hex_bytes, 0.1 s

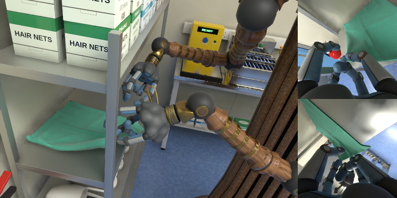R -8 538 823, -37 62 -70, 88 0 -47, 30, tips 0 -25 179, -26 0 113, 0 25 179, -45 0 179. L -45 514 574, -85 53 2, 3 1 100, 0, tips 0 4 175, 45 0 179, -1 -13 179, 26 0 114. Camera 1571, 6 54 84, 99 -12 0

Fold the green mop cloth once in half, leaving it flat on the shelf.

800800800800800800D9080080080080080080080080080080080080089781F7FA7F38AB801FFF800800800800800800800800800800800800
